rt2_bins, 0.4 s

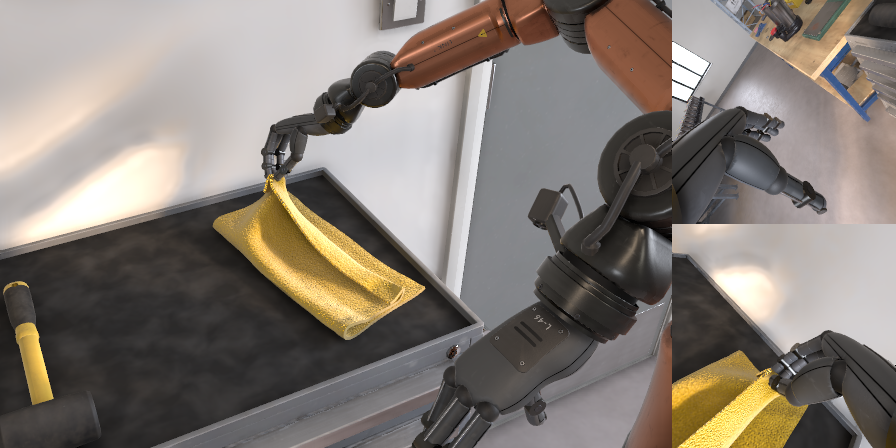R 277 -742 1046, 44 15 -89, 38 -92 4, 0, tips 13 37 102, 18 50 105, 4 49 105, -10 45 103. L 423 -73 1231, 0 0 -100, -100 0 0, 81, tips 13 10 103, 18 -89 104, 3 -89 105, -11 -90 102. Camera 688 193 1661, -40 -72 -57, -88 47 2

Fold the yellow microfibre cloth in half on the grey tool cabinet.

0 106 111 91 142 112 98 255 128 128 128 128 128 128 128 128 128 128 128 128 128 128 128 128 128 128 0 128 128 128 128 128 128 128 128 128 128 128 128
